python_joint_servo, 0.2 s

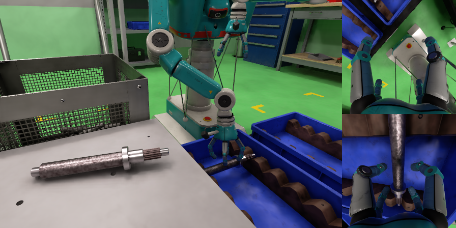R joints 46 27 -59 60 37 -54 -88, 519 -221 289, 22 0 -97, -68 71 -16, 69, tips 0 -41 123, 41 0 123, 0 41 123, -41 0 123. L joints 95 15 -80 113 -101 87 28, 287 -42 610, 0 0 -100, 0 -100 0, 126, tips 0 73 123, 73 0 123, 0 -73 123, -73 0 123. Torso joints 167. Camera 936 -657 745, -80 40 -45, 44 90 1
right.servo_j([0.811, 0.472, -1.026, 1.052, 0.642, -0.940, -1.530])
right.gripper.move(0.069)
right.move_thumb(0.000, -0.041, 0.123)
right.move_index(0.041, 0.000, 0.123)
right.move_middle(0.000, 0.041, 0.123)
right.move_ring(-0.041, 0.000, 0.123)
left.servo_j([1.661, 0.254, -1.401, 1.980, -1.769, 1.526, 0.495])
left.gripper.move(0.126)
left.move_thumb(0.000, 0.073, 0.123)
left.move_index(0.073, 0.000, 0.123)
left.move_middle(0.000, -0.073, 0.123)
left.move_ring(-0.073, 0.000, 0.123)
torso.move(0.167)

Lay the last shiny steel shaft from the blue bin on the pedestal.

right.servo_j([0.827, 0.412, -1.031, 0.915, 0.657, -0.869, -1.577])
right.gripper.move(0.068)
right.move_thumb(0.000, -0.042, 0.123)
right.move_index(0.040, 0.000, 0.123)
right.move_middle(0.000, 0.040, 0.123)
